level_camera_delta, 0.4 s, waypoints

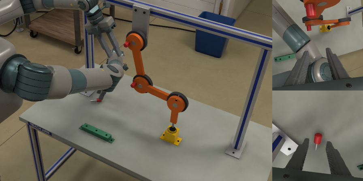R -147 1250 1555, -33 94 -9, 26 0 -97, 44. L -60 843 1341, 43 90 -9, 79 -42 -45, 44. Camera 1299, 3 61 79, 100 -4 0

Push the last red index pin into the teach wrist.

R500532500500501500500 L500500500
